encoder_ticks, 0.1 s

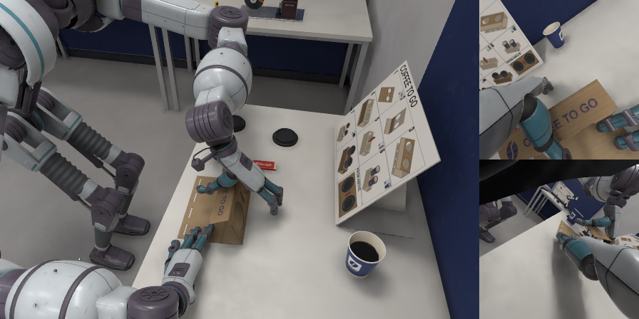R joints 43 55 -2 87 105 -91 -91, 617 -480 760, 14 22 -97, -3 98 22, 35, tips 72 128 92, 38 177 119, 6 190 126. L joints 112 0 -91 87 57 -89 91, 676 -278 830, -23 -1 -97, -97 -6 23, 119, tips 21 41 133, 30 -156 134, 6 -156 135. Torso joints 372. Camera 792 -825 1521, -14 71 -69, 98 20 0
2538,2675,2022,3039,3240,1014,1015,35,72,128,92,38,177,119,6,190,126,3320,2049,1010,3035,2692,1038,3081,119,21,41,133,30,-156,134,6,-156,135,372

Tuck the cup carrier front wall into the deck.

2537,2680,2013,3049,3216,1024,1019,20,72,128,92,39,169,128,6,187,129,3319,2048,1009,3032,2688,1042,3079,119,21,40,133,30,-156,135,6,-156,135,372
